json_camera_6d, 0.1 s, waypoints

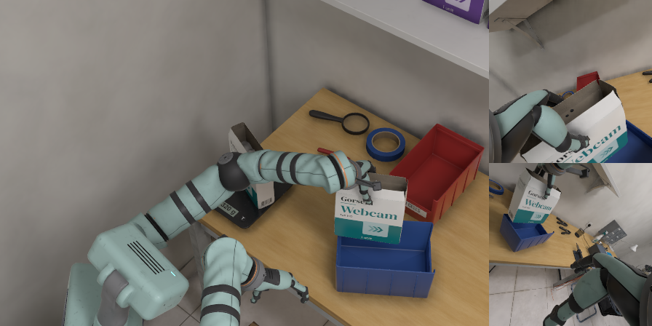R 69 274 1525, 7 65 76, 100 -9 -1, 81, tips 13 -10 103, 18 89 104, 3 89 105. L 287 62 1702, 38 66 65, -25 74 -62, 48, tips 13 -11 105, 17 -72 106, 3 -72 105. Camera 1674, -7 -64 -76
{"right": {"position": [0.069, 0.274, 1.525], "rotation": [-0.058, -0.758, 0.650, 0.996, -0.087, -0.013], "gripper": 0.081, "thumb": [0.013, -0.010, 0.103], "index": [0.018, 0.089, 0.104], "middle": [0.003, 0.089, 0.105]}, "left": {"position": [0.287, 0.062, 1.702], "rotation": [0.892, -0.071, -0.446, -0.250, 0.744, -0.619], "gripper": 0.048, "thumb": [0.013, -0.011, 0.105], "index": [0.017, -0.072, 0.106], "middle": [0.003, -0.072, 0.105]}}

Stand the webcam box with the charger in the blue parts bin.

{"right": {"position": [0.069, 0.274, 1.524], "rotation": [-0.058, -0.759, 0.648, 0.996, -0.088, -0.014], "gripper": 0.081, "thumb": [0.013, -0.010, 0.103], "index": [0.018, 0.089, 0.104], "middle": [0.003, 0.089, 0.105]}, "left": {"position": [0.310, 0.068, 1.698], "rotation": [0.881, -0.069, -0.468, -0.267, 0.745, -0.611], "gripper": 0.034, "thumb": [0.015, -0.038, 0.098], "index": [0.017, -0.054, 0.103], "middle": [0.003, -0.061, 0.103]}}
